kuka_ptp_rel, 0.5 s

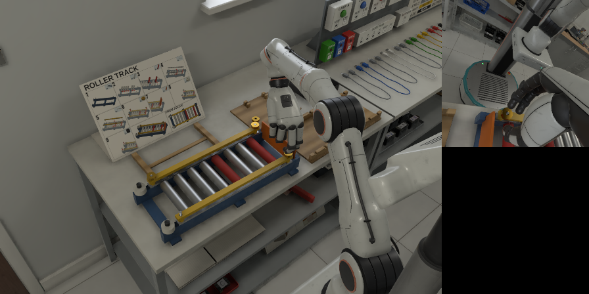R joints 22 43 62 -56 145 124, 563 -215 143, 1 1 -100, -92 40 -1, 34, tips 21 39 176, 34 94 178, 9 95 178, -14 57 92, -30 55 83. Torso joints 455. Base. Camera -126 562 1106, 58 -42 -70, -59 -81 0

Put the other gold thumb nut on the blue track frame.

PTP_REL {A1 -7.55, A2 7.04, A3 -12.92, A4 -17.67, A5 -8.26, A6 -37.10}
SET_little({little_x -0.4, little_y 0.5, little_z 1.6})
